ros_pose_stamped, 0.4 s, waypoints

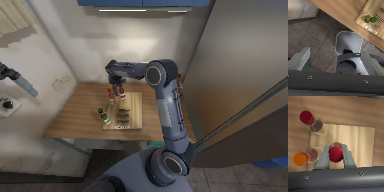R 634 -102 210, 40 -11 -91, -24 -97 0, 25. L 404 269 474, 0 0 -100, 0 -100 0, 110. Base. Head -25 48. Camera 45 -33 706, 60 -28 -75, -42 -91 0
right_pose: {position: {x: 0.6338, y: -0.1019, z: 0.2097}, orientation: {x: 0.970, y: -0.118, z: 0.212, w: 0.028}}
right_gripper: {position: 0.0247}
left_pose: {position: {x: 0.4037, y: 0.2691, z: 0.4739}, orientation: {x: 1.000, y: 0.000, z: -0.001, w: 0.000}}
left_gripper: {position: 0.1100}
base: {forward: 0.0000, left: 0.0000, turn_left: 0.000}
head: {pan: -0.436, tilt: 0.839}

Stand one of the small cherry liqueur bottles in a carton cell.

right_pose: {position: {x: 0.6318, y: -0.1360, z: 0.2599}, orientation: {x: 0.966, y: -0.143, z: 0.215, w: 0.032}}
right_gripper: {position: 0.0000}
left_pose: {position: {x: 0.4037, y: 0.2692, z: 0.4737}, orientation: {x: 1.000, y: 0.000, z: 0.000, w: 0.001}}
base: {forward: 0.0001, left: 0.0000, turn_left: 0.000}
